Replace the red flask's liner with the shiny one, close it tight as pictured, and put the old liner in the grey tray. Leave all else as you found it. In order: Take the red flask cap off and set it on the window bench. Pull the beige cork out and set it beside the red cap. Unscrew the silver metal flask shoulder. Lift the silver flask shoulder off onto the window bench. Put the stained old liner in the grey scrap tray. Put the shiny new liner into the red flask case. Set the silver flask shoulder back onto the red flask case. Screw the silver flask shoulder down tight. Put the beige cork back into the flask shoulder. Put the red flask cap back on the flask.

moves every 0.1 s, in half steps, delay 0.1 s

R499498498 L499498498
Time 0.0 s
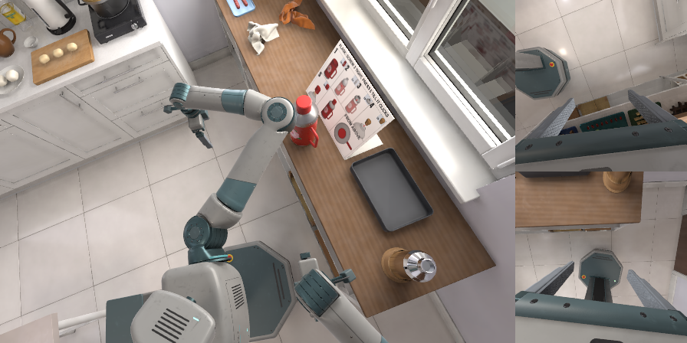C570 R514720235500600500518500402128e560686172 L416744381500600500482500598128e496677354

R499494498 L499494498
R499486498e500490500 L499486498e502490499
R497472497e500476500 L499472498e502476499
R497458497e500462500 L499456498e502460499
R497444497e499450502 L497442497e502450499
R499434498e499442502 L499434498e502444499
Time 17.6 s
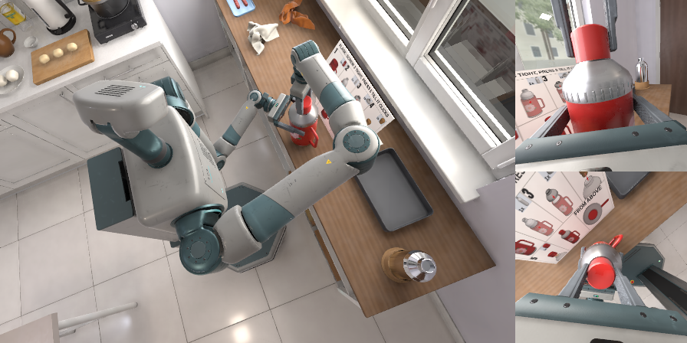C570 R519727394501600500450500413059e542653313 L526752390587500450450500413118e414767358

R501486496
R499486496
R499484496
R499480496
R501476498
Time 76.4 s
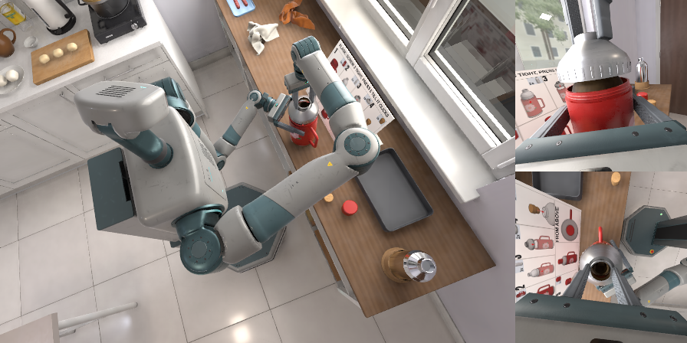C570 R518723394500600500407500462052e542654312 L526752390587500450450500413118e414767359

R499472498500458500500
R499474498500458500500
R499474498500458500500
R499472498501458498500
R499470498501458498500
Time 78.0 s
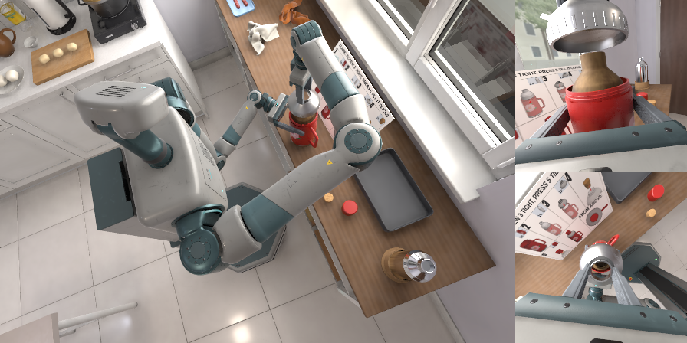C570 R518711394500600500451500413052e542649312 L526752390587500450450500413118e414767359

R530498432
R542498414
R545496409
R545496409
R542498412
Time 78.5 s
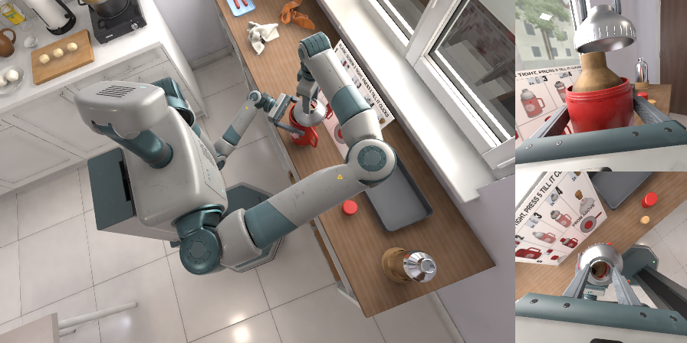C570 R525711380500600501451501413052e550649297 L526752390587500450450500413118e414767359

R540502412
R540516412
R542532412
R546554413
R547566418
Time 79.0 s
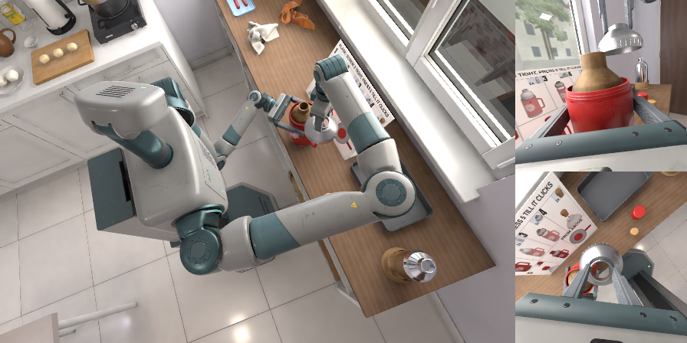C570 R534714363500600501451501413052e556653278 L526752390587500450450500413118e414767359

R545574426
R538576434
R532576449
R525578464
R520584475
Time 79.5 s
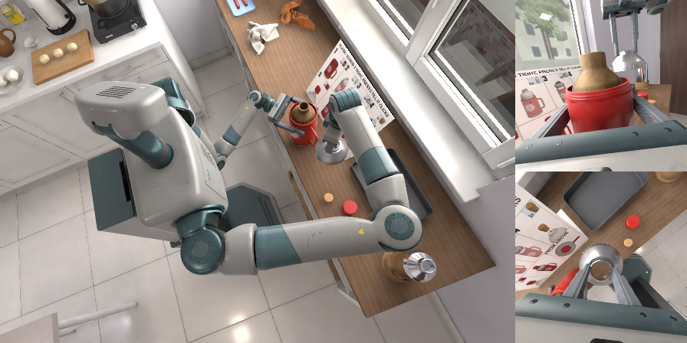C570 R543730349500600500451500413052e558663264 L526752390587500450450500413118e414767359

R518592480
R516598482
R513602485
R510602488
R509602490
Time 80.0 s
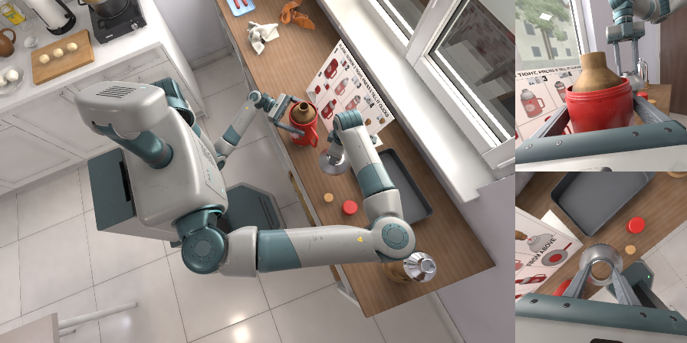C570 R547750345500600500451500413052e557675261 L526752390587500450450500413118e414767359

R507600492e492552500
R506598493
R502592494
R499584496
R497566497
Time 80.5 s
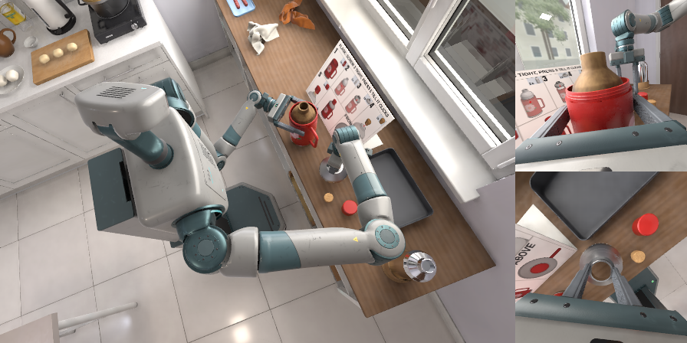C570 R548771344500600500451500413052e555686261 L526752390587500450450500413118e414768359

R494546498
R496524499
hold
hold
hold
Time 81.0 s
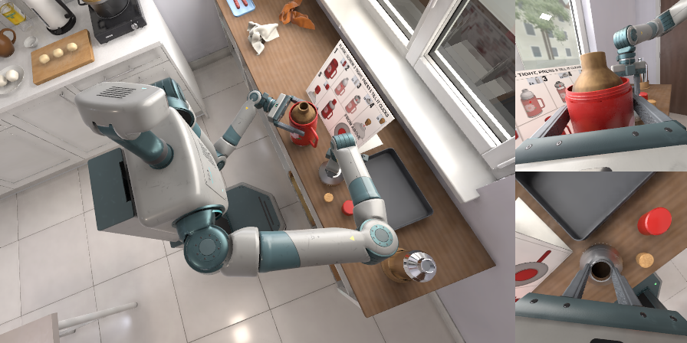C570 R548779343500600500451500413052e554690261 L526752390587500450450500413118e414768359

hold
R498500499
R498502499
R498504499
R498504499
R496504499
hold
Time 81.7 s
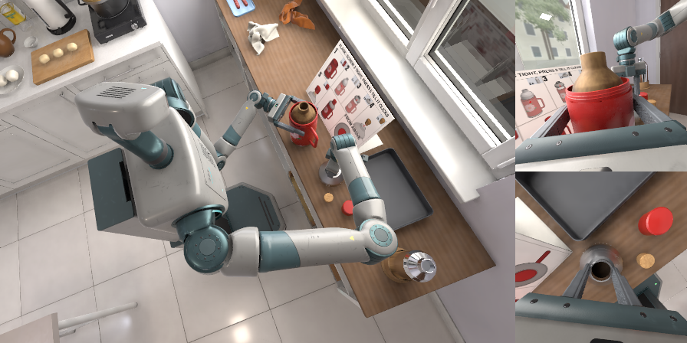C570 R548780344500600500451500413052e554690262 L526752390587500450450500413118e414768359

R497502497
hold
R499502498
R498502499
R498504499
R498498499
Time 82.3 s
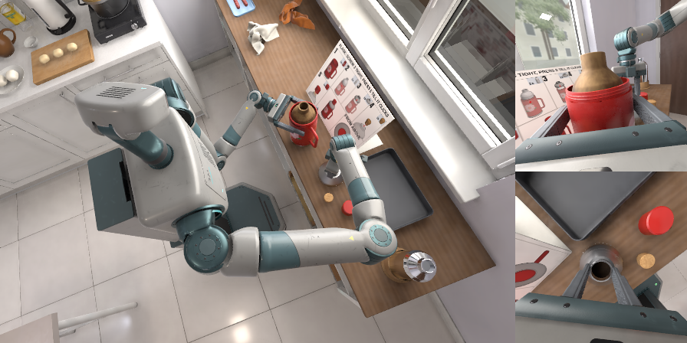C570 R548781343500600500451500413052e554691262 L526752389587500450450500413118e414768359

hold
hold
hold
hold
hold
R498498499500500500518
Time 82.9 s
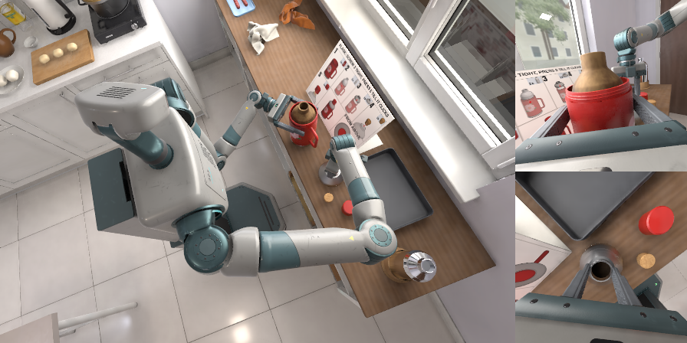C570 R548781343500600500451500413052e554691261 L526752389587500450450500413118e414768359

hold
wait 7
R498498501
hold
hold
hold
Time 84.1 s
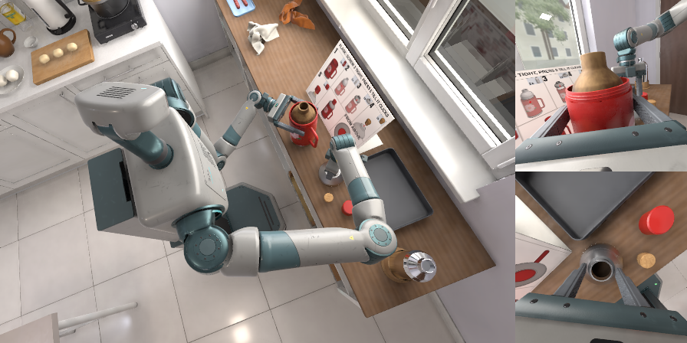C570 R548781344500600500451500413070e554691262 L526752389587500450450500413118e414768359

R499476498
R497454495
R499422498
R496404501
R492388506
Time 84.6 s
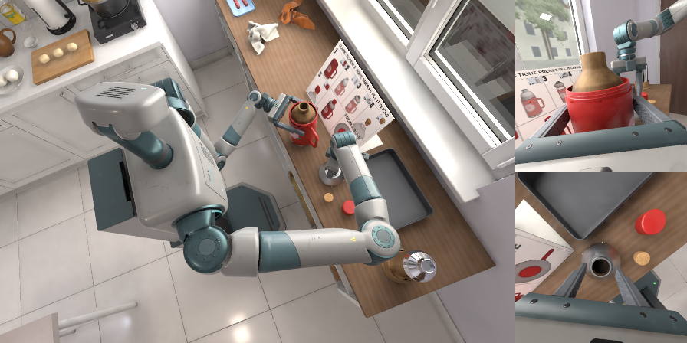C570 R548771344500600500451500413070e555685261 L526752389587500450450500413118e414768359

R490380507
R485378508
R484378512
R480386517
R476394526
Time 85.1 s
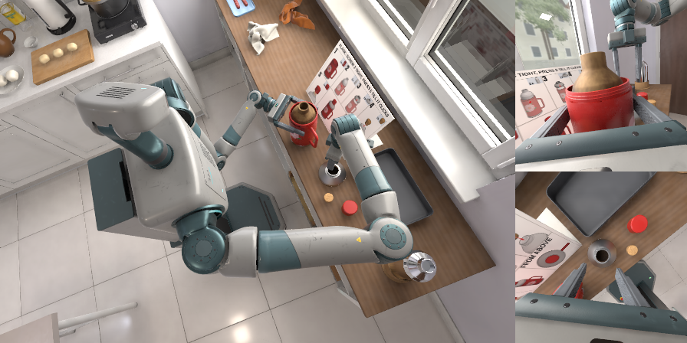C570 R545746346500600500451501413070e558672262 L526752389587500450450500413118e414768359

R470402539
R463408556
R457412569
R449418581
R443432588 L498498499
